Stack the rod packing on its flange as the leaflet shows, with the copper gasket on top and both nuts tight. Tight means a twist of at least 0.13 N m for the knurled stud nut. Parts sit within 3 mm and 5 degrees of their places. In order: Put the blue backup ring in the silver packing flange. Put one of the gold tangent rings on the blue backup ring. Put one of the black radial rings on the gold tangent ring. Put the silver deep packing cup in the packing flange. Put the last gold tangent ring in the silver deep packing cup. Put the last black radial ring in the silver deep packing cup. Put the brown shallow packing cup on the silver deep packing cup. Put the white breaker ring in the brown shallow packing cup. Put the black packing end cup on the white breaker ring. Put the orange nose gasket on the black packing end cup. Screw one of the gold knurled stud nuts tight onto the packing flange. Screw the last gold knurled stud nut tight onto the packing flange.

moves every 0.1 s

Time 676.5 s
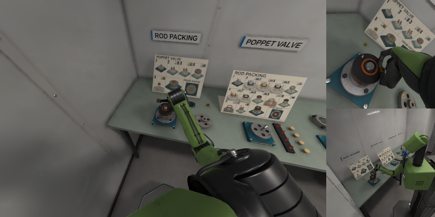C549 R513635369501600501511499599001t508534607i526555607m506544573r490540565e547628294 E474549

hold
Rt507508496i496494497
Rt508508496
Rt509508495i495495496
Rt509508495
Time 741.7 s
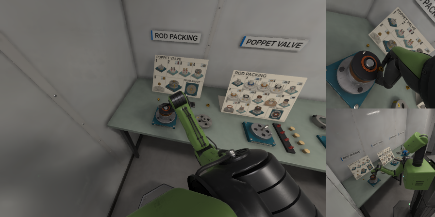C549 R515635369510599509493491599005t518532606i518560608m507544571r490540563e551629291 E474549

Rm500500497r500500497
Ri504482489m500500497r500500497
hold
Rm500500497r500501497
hold
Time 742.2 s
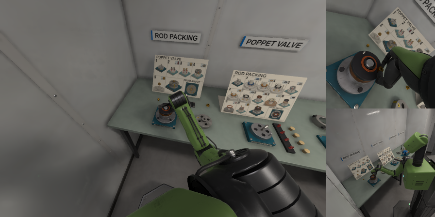C549 R515634369509599509493491599004t518532606i518560608m507544567r490540559e550629291 E474549

Rm500500497
Rm500501498r500501499
hold
R500500500500501501500
R500501500499504503500m500500499r499502499
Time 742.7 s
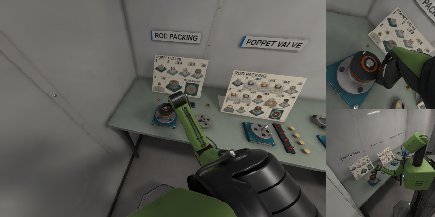C549 R515634369509599509494491599005t518532606i518560608m507545563r490542556e550629291 E474549

R500501501499505503500
R500501500499504503500
hold
R500501500500501501500
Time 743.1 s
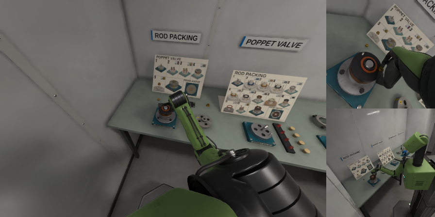C549 R515634369506600508500492600005t517532606i518560608m507545562r489544555e550629292 E474549

R500501500500501500500
hold
hold
R500501501500501500500
R500501501499502501500
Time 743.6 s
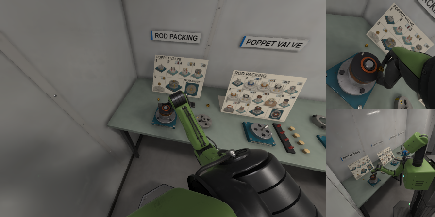C549 R515634369505600508501492600005t517533606i518560608m507545562r489544555e550629292 E474549

R500500501499503502500
R500500501499503502500
R500501501500502501500
hold
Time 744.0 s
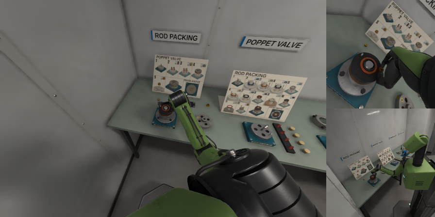C549 R515634370503600506504494600005t516532607i518560608m507545562r489544555e550629292 E474549

hold
R500500500500502501500
R500500499499503501500
R501500499499503501500
